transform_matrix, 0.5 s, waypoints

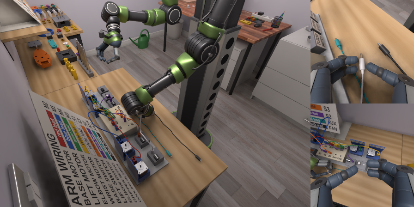R 460 -156 1032, 59 16 -80, 34 -94 6, 18, tips 0 -18 129, 12 17 131, -12 17 131. L 392 39 806, -16 -62 -77, -79 55 -27, 17, tips 0 17 128, 12 -17 131, -12 -17 130. Base. Camera 722 606 1502, -43 -57 -70, -81 59 2
right matrix: 0.738 0.335 0.585 0.460 0.302 -0.940 0.158 -0.156 0.603 0.060 -0.795 1.032; gripper: 0.018; thumb: 0.000 -0.018 0.129; index: 0.012 0.017 0.131; middle: -0.012 0.017 0.131
left matrix: -0.593 -0.789 -0.161 0.392 -0.564 0.549 -0.616 0.039 0.574 -0.275 -0.771 0.806; gripper: 0.017; thumb: 0.000 0.017 0.128; index: 0.012 -0.017 0.131; middle: -0.012 -0.017 0.130
base: 0.000 0.000 0.000

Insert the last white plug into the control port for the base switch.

right matrix: 0.739 0.335 0.584 0.461 0.302 -0.940 0.157 -0.156 0.602 0.060 -0.796 1.031; index: 0.012 0.017 0.130; middle: -0.012 0.018 0.130
left matrix: -0.593 -0.789 -0.158 0.393 -0.566 0.549 -0.615 0.039 0.573 -0.275 -0.772 0.804; gripper: 0.005; thumb: 0.000 0.011 0.129; index: 0.012 -0.009 0.131; middle: -0.012 -0.010 0.130
base: 0.000 0.000 -0.001
